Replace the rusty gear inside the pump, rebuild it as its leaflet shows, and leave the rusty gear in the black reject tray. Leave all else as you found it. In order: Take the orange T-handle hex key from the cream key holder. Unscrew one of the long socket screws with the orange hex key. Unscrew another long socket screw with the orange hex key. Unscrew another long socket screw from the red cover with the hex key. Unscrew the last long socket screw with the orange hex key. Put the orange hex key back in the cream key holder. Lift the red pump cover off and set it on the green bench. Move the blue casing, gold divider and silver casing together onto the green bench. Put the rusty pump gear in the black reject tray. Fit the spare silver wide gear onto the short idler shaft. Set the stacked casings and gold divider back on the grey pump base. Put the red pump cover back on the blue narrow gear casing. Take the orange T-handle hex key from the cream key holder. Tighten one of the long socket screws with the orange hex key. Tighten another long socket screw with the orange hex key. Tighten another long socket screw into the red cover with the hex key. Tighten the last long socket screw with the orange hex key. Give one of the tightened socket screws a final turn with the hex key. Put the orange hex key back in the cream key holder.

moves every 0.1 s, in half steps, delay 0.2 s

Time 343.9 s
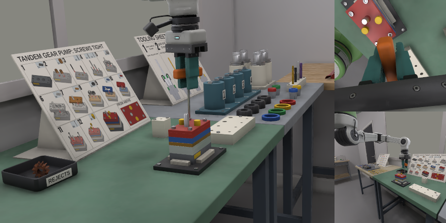C512 R511543502501600500448500585022e495462424

R500502498500620500500
R500502498500618500500e500506500
R500502498500620500500
R500502500500620500500e498508498
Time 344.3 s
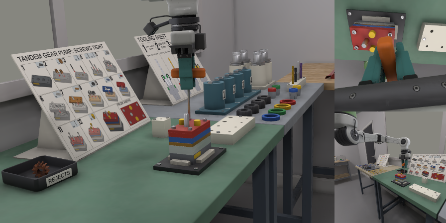C512 R511543501501600500543500590022e494464423

R500502500500618500500
R500502500500602500500e500502500
R500502498502580500500
R500502498502548502500
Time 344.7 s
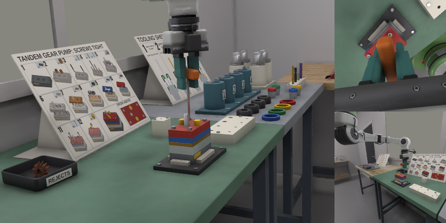C512 R511543501500600499593500538022e494465423

hold
R500502500500506502500
hold
R500502500500500502500
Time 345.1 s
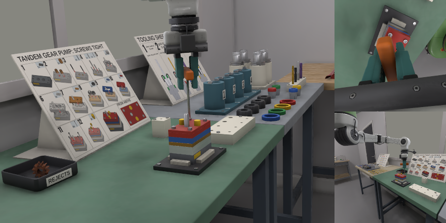C512 R511543501500600499599500511022e494466423

R500502500502484502500
R500500500502470502500
R500494498500476500500
R500488500500484500500e502484502
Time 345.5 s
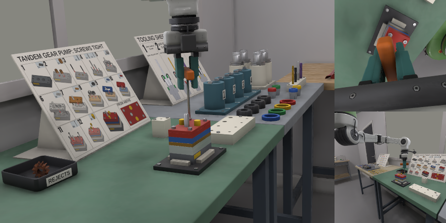C512 R511543501500600499598500518022e494466423

R500480498500468500500
R499476494500442500500
R494476485500414500500e502482482
R487480475500394500500e505474473
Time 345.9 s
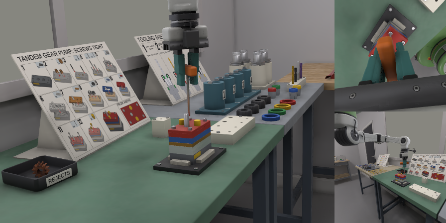C512 R511540501500600500592500540022e495464423

R482490466500386500500e506478463
R479498458500384500500e507486455
R477498454500384500500e509484453
R477500456500386500500e509486457
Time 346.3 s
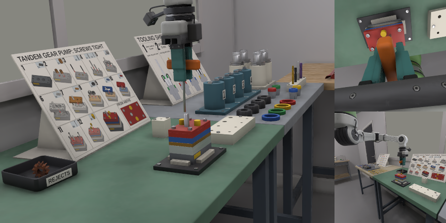C512 R507537494500600500527500596022e496459414

R479498460500386500500e510486463
R482498466500388500500e511484469
R487500477500402500500e508484479
R492500487500424500500e505488491
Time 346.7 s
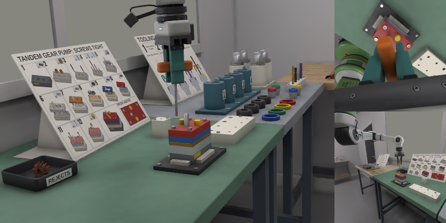C512 R503537485500600501446500584022e498455406

R498498496500458500500
hold
hold
R500500500500500500500
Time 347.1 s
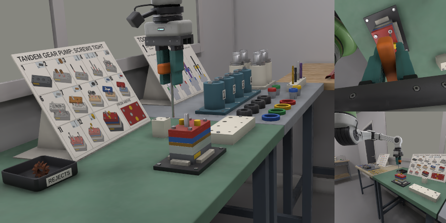C512 R502537484500600501420500560022e499454404

R500502500
R500512500
R500522500498502500500
R500524500
R502520500
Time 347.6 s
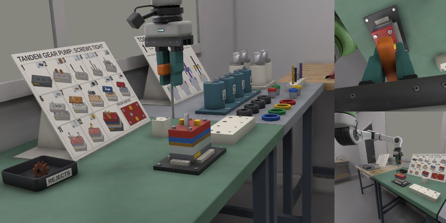C512 R502538484500600501420500559022e498455404

R500514500
R500508500500504500500
R500504500500528500500e500500498
R502502500500558500500
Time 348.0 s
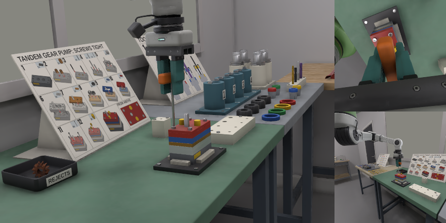C512 R502542484500600500420500560022e498458405

R502502500500588500500e500506496
R502502498500604500500
R500502498500596500500e499510494
R500502500500576500500
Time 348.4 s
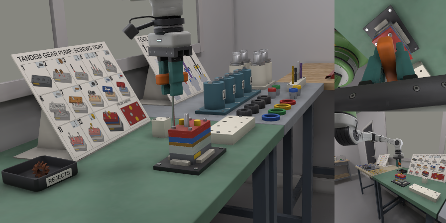C512 R502543484500600500449500586022e498458405

R500502500500546500500
hold
hold
hold
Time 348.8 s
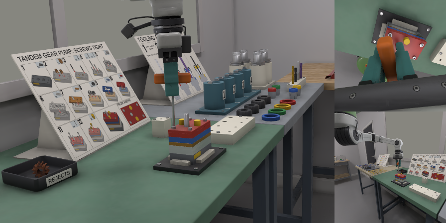C512 R502543483500600500500500600022e497460404

R502502500500528500500
R502502500500552500500e500498500
R502502500500562500500
R502502500498560502500
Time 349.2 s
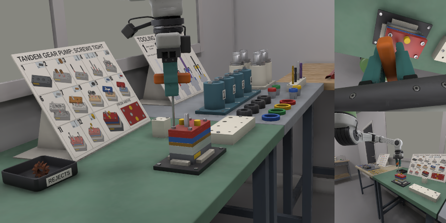C512 R502543483500600500514500599022e497460404

R502502500500540502500
R502502500500518500500
hold
hold
